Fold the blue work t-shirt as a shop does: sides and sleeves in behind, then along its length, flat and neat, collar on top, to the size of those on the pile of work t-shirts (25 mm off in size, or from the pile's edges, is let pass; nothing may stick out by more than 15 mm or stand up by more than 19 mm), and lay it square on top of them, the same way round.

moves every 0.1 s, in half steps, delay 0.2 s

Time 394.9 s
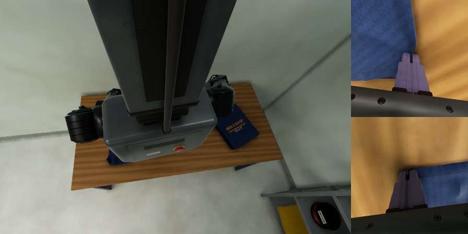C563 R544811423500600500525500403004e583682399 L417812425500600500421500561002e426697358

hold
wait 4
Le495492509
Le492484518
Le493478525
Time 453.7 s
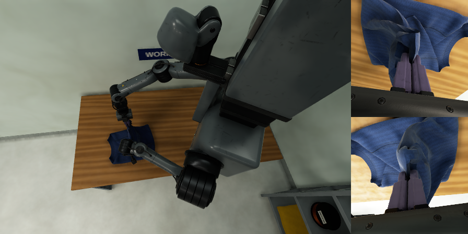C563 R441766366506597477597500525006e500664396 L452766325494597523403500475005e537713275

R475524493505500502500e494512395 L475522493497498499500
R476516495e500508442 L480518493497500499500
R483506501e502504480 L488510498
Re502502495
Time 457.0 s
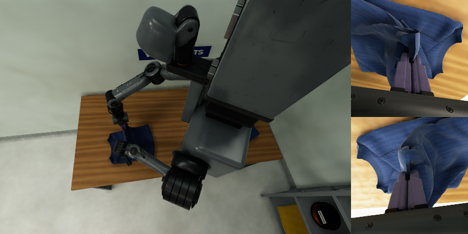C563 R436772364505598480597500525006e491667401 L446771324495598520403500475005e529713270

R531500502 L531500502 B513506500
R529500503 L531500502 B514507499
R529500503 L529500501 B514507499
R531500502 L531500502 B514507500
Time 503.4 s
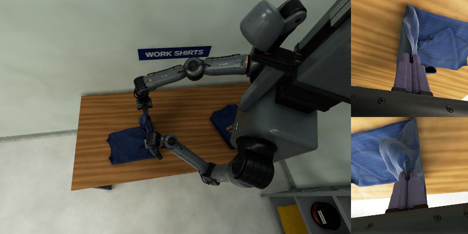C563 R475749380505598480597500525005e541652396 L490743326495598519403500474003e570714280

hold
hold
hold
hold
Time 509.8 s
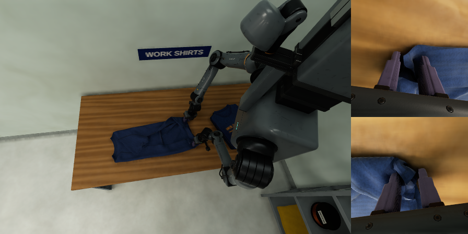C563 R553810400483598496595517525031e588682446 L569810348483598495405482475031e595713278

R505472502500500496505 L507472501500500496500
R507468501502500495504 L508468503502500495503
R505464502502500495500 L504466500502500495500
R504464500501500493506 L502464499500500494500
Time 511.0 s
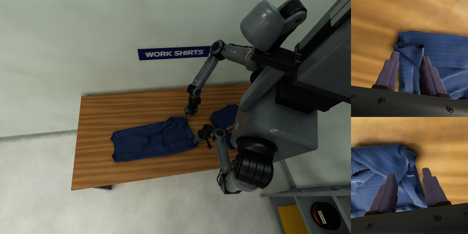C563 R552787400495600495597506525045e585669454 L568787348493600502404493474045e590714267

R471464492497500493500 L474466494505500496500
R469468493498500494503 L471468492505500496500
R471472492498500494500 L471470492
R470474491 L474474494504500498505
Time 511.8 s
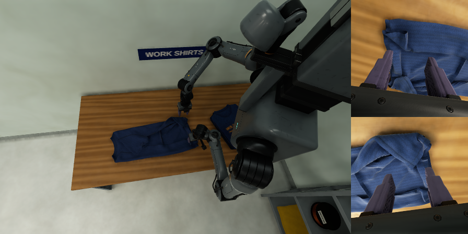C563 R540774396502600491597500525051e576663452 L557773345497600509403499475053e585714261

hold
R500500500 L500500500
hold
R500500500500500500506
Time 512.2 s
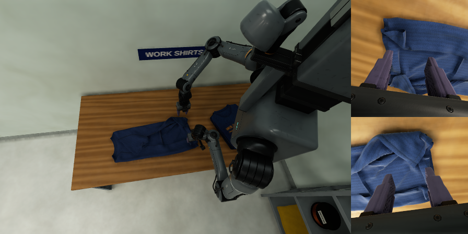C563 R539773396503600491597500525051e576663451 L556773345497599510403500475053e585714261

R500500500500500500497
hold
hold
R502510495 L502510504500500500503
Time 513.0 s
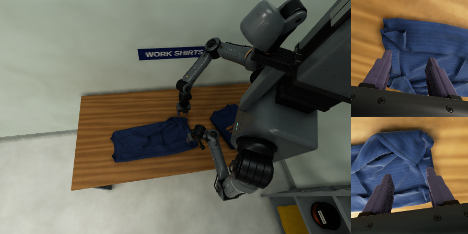C563 R540776394503600491597500525054e575666450 L556777346497600509403499475056e589714263

R506538482503500501504e489520479 L504538509
R507540484e494522479 L506540508498498501500e536494531
R507542484503500501500 L505544507497498499500
R504544490 L505544507497500499500
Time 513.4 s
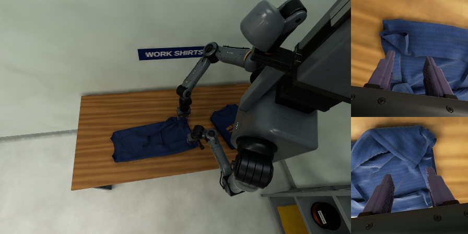C563 R541785390502600492597500525054e573670445 L557785347498600507403499475048e597713270

R503544490503500501503 L502544504497500499503
R501542493503500501497 L501544502497500499500
R502542495503500503500 L503544501496500500500
R501542497505500502500 L502542499496500500500
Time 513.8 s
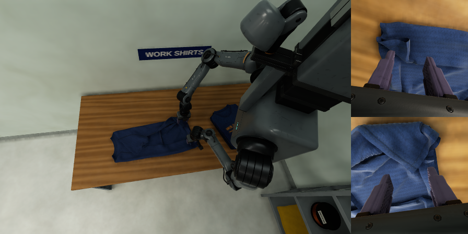C563 R542794388502600494597500525058e573676439 L558795349499600505403500474048e601712276

R501540497504500500500 L498538501497500499495
R499536498503500501500 L498536501497500499500
R500532500503500501500 L501532502496500500500
R500528500503500501500 L500528500496500500504
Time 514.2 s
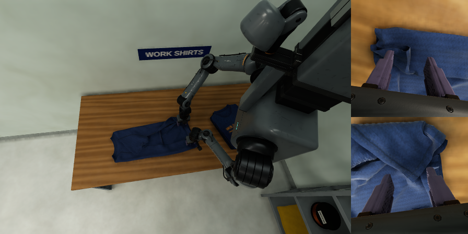C563 R542803387501600497597500525055e572681434 L558804349500600502403500475051e600712281

R499524498503500501500 L499522498
R500514500503500501500 L500512500
hold
hold
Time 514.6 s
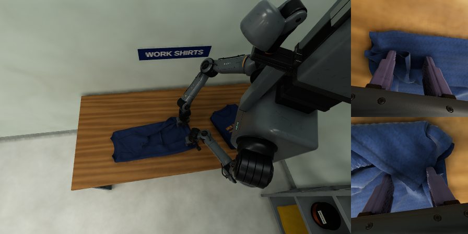C563 R542808387500600499597500526055e572684430 L558809348500600500403500475045e599712283

R500498500500500500489 L499500498500500500491
hold
R500500500
hold
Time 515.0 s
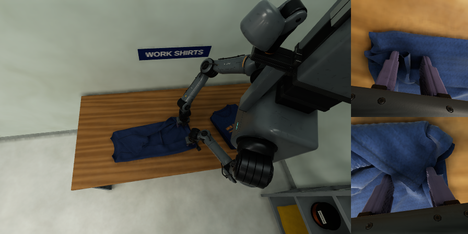C563 R542808387500600500597500526055e572684430 L558809348500600500403500475036e599712283

hold
hold
R500500500500500500490 L500500500500500500491
hold
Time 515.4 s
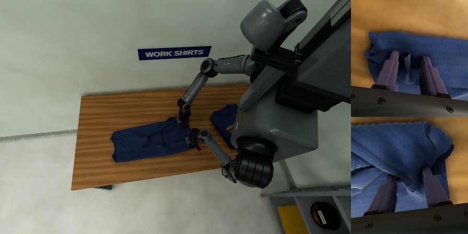C563 R542808388500600500597500525044e572684430 L558809348500600500403500475036e599712283

R500500500500500500497
hold
hold
hold
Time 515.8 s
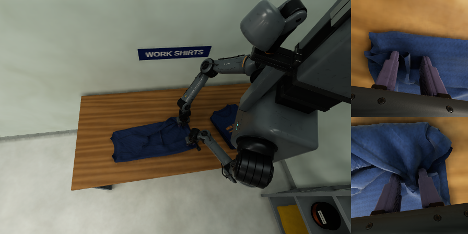C563 R542808388500600500597500525031e572684430 L558809348500600500403500475027e599712283

R500500500500500500490 L500500500500500500491
hold
hold
hold
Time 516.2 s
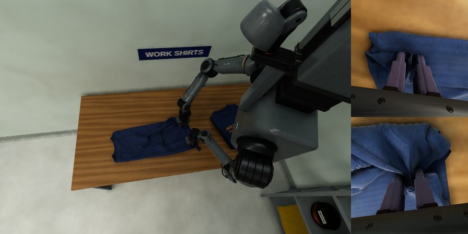C563 R542808388500600500597500525021e572684430 L558809348500600500403500475018e599712283

R500500500500500500490 L500500500500500500492
hold
L500500500500500500497
hold
L500500500500500500506
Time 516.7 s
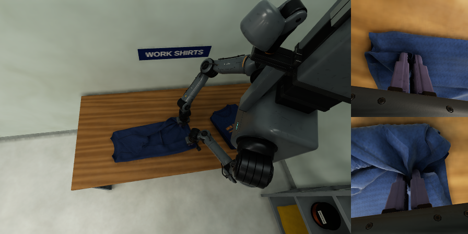C563 R542808388500600500597500525011e572684430 L558809348500600500403500475004e599712283

hold
hold
hold
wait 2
R500500500500500500494 L500500500500500500490
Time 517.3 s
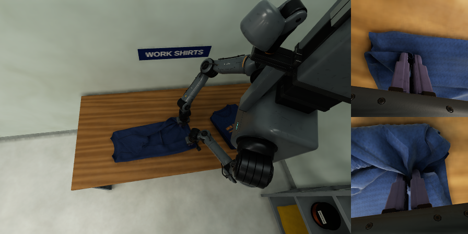C563 R542808388500600500597500525011e572684430 L558809348500600500403500475009e599712283

R500500500500500500494
R500500500500500500494
hold
hold
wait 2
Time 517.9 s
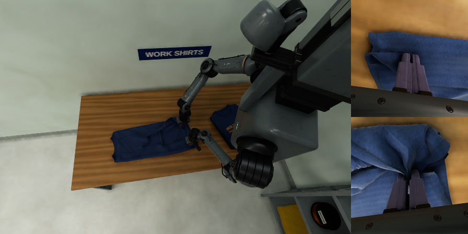C563 R542808388500600500597500525004e572684430 L558809348500600500403500475002e599712283

hold
R500500500500500500490
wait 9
Le493504492
L498500501e476510473
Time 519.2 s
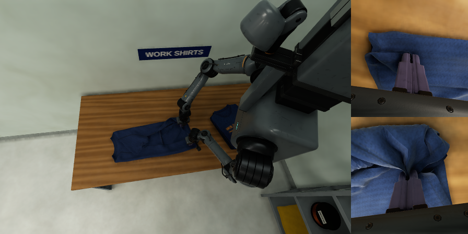C563 R542808388500600500597500526004e572684430 L558809348500600500403500475002e599712283

Le463512461
Le458510461
Le458506465
Le459504469
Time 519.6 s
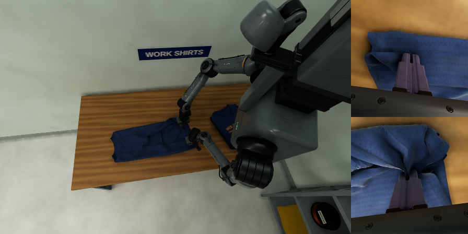C563 R542808388500600500597500526004e572684431 L558809348499600500403499475002e592714276

Le459504474
Le459504478
Le458502483
Le456500488
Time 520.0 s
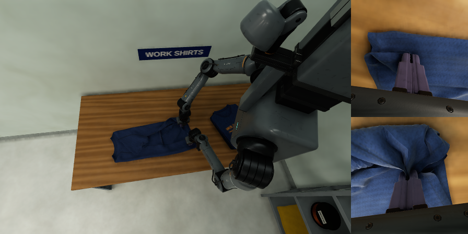C563 R542808387500600500597500526004e572684431 L558809348499600500403499475002e582715271

Le456498492
L501498502e457496496
R503496501498500501500 L503494503502494499500e475498497
R503490503496498500500 L504488505502488499500
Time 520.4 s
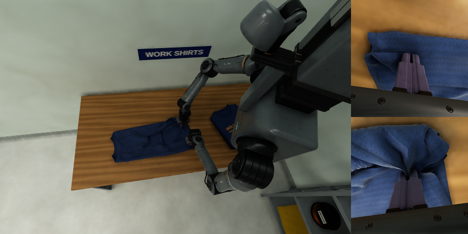C563 R542808388500600500597500526004e572684431 L558809348499600500403499475002e572715268

R504486505496496500500 L507482508502484499500
R504482505496496500500 L506480508502480499500
R507482506495496498500e499482518 L506480508503478501500
R507482506495496498500 L509480511503478501500
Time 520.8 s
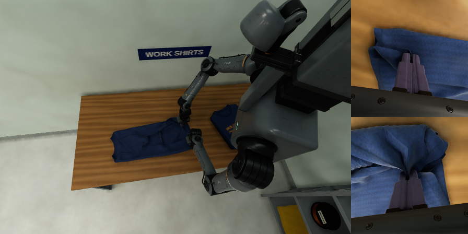C563 R543806388500600497596501527004e573682434 L559806350500600501406500465002e573715267

R507482508493496499500 L509480511503476501500
R509482507493494499500 L508482514504474498500
R510482509493494499500 L509488516504474498500
R510480509493494499500 L511492515504472500500
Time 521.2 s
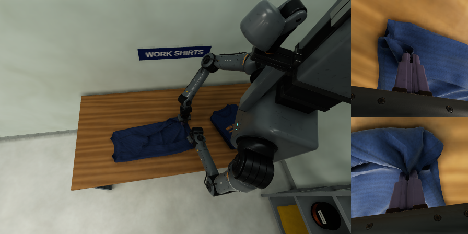C563 R544802390502600492595501530004e574679439 L560802352499600503414501449002e576715267

R511482511493494499500 L511496515504468500500
R512484508491492499500 L509500518502464499500
R515484509491490499500 L510500520502462499500
R516484513494490500500 L513500521504462498500
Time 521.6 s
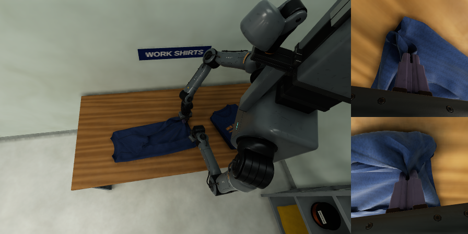C563 R547798391503599487594502535004e577675444 L562800355499600506428503431002e579715269

R517486515494490500500 L512500519504462498500
R519488514494490500500 L510500520503462497500
R519488514494490500500 L508500520501464497500
R518488512494490500500 L508500519502464499500
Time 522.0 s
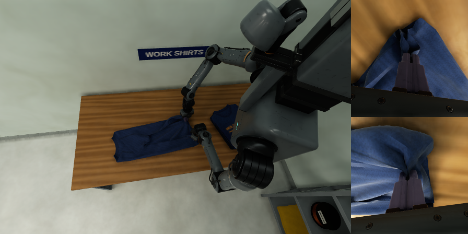C563 R550794394504598482591504542004e580672449 L565800360498600508451506413002e583715273

R518490512494488500500 L509502516502464499500
R520492511494490500500 L508504514501466497500
R519492509494490500500 L506506515501468497500
R517494510494490500500 L506510515501470497500
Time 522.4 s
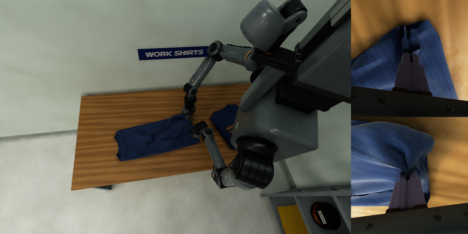C563 R554792397505597478587507549004e584669453 L567800364498600508477507403002e587714278

R515496509494490500500 L503514514502472499500
R516496508494492500500 L503516512502474499500
R516496507496492500500 L504516509499476498500
R514498507496492502500 L504516509499478498500
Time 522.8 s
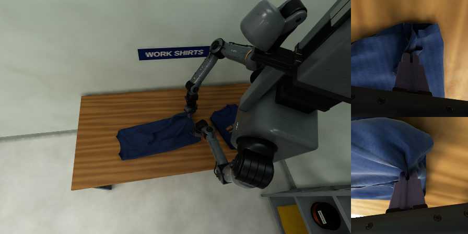C563 R558791399507596473583509554004e586668456 L568803367497600509499509400002e590714283

R511498506496492502500 L502514510501480497500
R510498504496494500500 L503512507501482497500
R505498502 L503508503
hold
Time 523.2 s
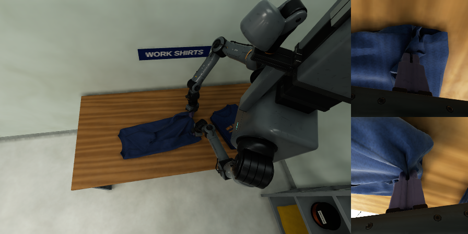C563 R561790400508595471580512559004e588667457 L568806369498600508516509402002e592713288

L500500500
hold
L500500500500498500500
L500500500
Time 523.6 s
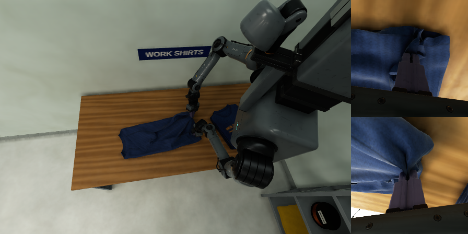C563 R561790400508595470580512559004e588667457 L569807369498600508518509402002e592713288

hold
hold
hold
R503502501 L501492497
R505502502 L502482495503500501500
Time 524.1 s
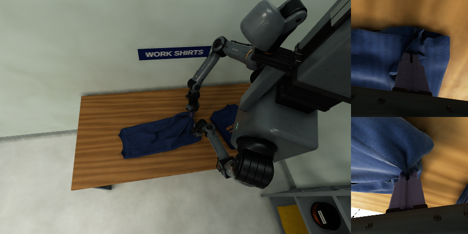C563 R561790400508595470580512559004e588667457 L569807369498600508519509402002e592713288

R508502503 L503476492
R510500503 L504472490503500501500e500504470
R509500505 L505468491504500500500e501504465
R509502505500498500500 L506468489504498500500
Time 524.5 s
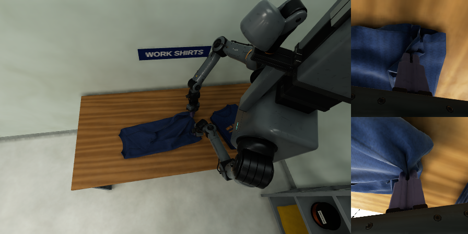C563 R562790401508595470580512559004e589667458 L569803368497599510519510402002e593713283

R510502503 L506466489504498500500
R512502504 L506464489505500502500
R510502504 L506466489507500501500
R510502504 L506466489507500501500
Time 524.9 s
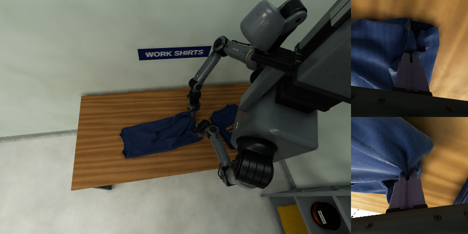C563 R564791402508595470580512559004e591667458 L570795365496599513519514403002e594714276

R510502504 L504466490507500501500
R509502505501500502500 L504470490507500501500
R509500505 L507472491505500502500
R508500503 L505474491505500502500
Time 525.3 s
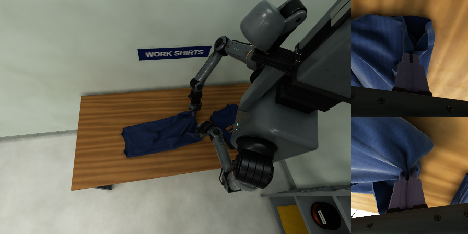C563 R566791403508595470580512559004e592666459 L571788363495598519519519404002e595713269

R505502502e496496502 L504478494505500502500
R505502502 L504482494
L501490497503498501500
hold
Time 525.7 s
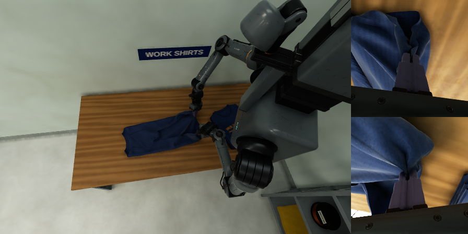C563 R568792403507595470580512559004e593666460 L573782361494597523518523404002e594713264

hold
hold
hold
hold
hold
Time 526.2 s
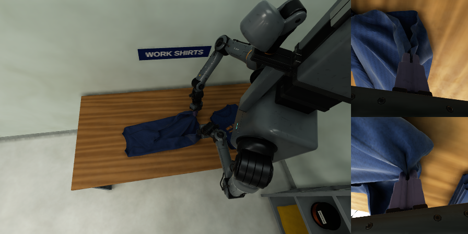C563 R568792404507595470580512559004e593666460 L573782361493597523519524405002e595713264

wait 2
R501506493
R503514486503500501500
R505522481507500501500
R507524480507500501500
R507526480507500501500
R507528480507500501500
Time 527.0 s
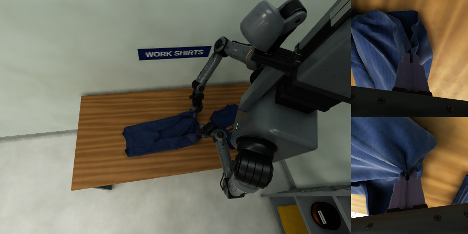C563 R569795400507596473580511559004e591670457 L573782361493597523519524405002e595713264

R506528478510500503500
R506528478510500503500
R506526482510500503500
R507524486510500503500
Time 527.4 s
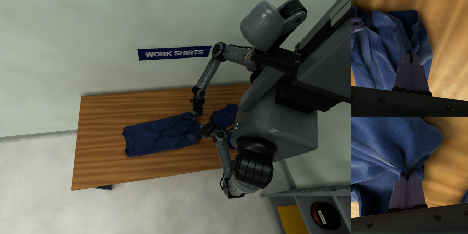C563 R570801396505598479580508560004e589675452 L573782361493597523519524405002e595713264

R505520487508500503500
R506518489505502502514
R506510493504502500508
R507502497502500499520
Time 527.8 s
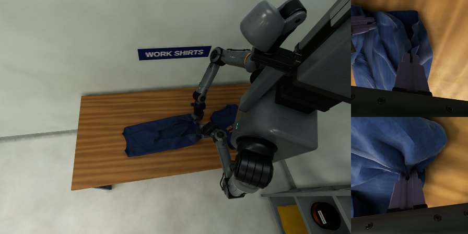C563 R572806393503599485580506560004e588680448 L573782361493597523519524405002e595713264

R508500499
R508500499500500500517
R508500499
R508500499
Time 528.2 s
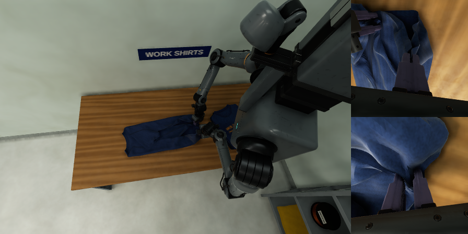C563 R573807392504599487580505560018e588680448 L573782361493597523519524405002e595713264

hold
R501498502
R501488502500502500500
R505474502500504500500
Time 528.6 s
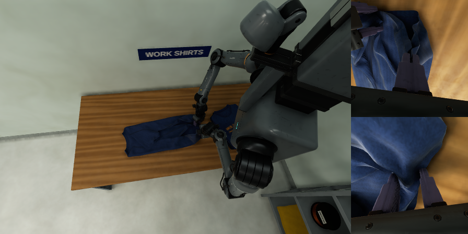C563 R575807392503599487580505560035e589680448 L573782361493597523519524405002e595713264

R506464504499506498500e504476520
R507460506499508498500
R503458507500508500500
R504458509501510497500
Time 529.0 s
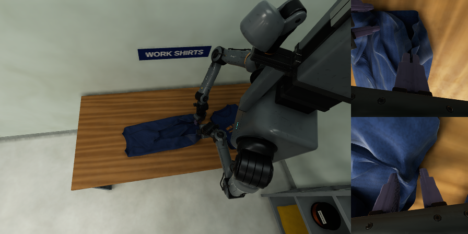C563 R575801393503599486582505557035e590676453 L573781361494597523519524405002e595713264

R501456513501512497500
R501456517499512498504
R502456521499514498500
R499456524501514497500
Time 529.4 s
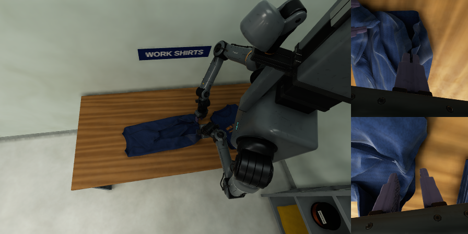C563 R576791395503599486587504550035e594670458 L573782361493597523519524405002e595713264

R496460528501512497500
R497464529499512498503
R498468531499512498500e517468519
R497472529501510497500
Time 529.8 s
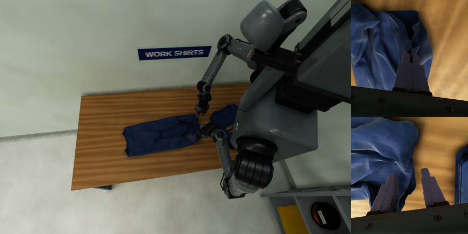C563 R576782401503599486591503541039e599663463 L573782361493597523519524405002e595713264

R495476526501510497500
R496482523500508500500
R499490513500504500504
hold
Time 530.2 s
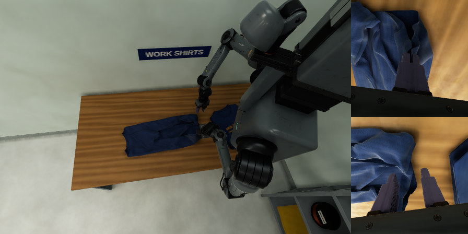C563 R575776407503599486594501533038e603658466 L573782361493597523519524405002e595713264

hold
R500500500
R501500502500500500497
hold
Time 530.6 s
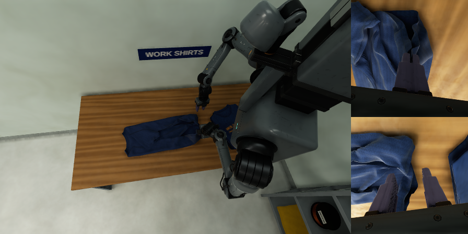C563 R575775408503599486595501532042e603658467 L573782361493597523519524405002e595713264

hold
R500500500500500500507
hold
hold
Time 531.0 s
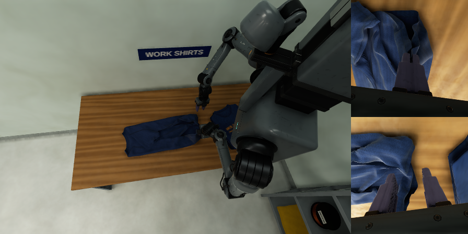C563 R575775408503599486595501532039e603657467 L573782361493597523519524405002e595713264

R497500499 L497500499 B499500500
R493500499 L495500498 B498499500
R490500497 L493500499 B496498500
R488500498 L489500500 B495497500
R487500499 L484500498 B494496500
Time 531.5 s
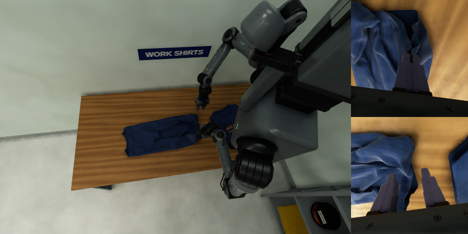C563 R575775408503599486595501532039e603658466 L573782361493597523519524405002e596713264

R481500497 L481500497 B492495500
R479500496 L479500496 B491494500
R477500496 L479500496 B490494500
R474500495 L474500495 B489493499
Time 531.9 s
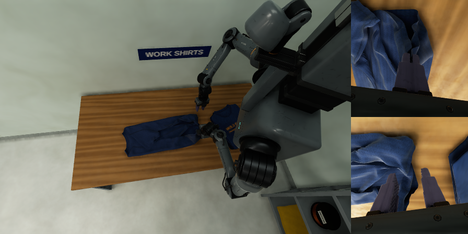C563 R574775408503599486595501532039e604658466 L572781361493597523519524405002e600713265

R472500494 L472500494 B488493499
R472500496 L472500494 B487492500
R469498493 L470500495 B487492500
R467500494 L468500496 B486492500
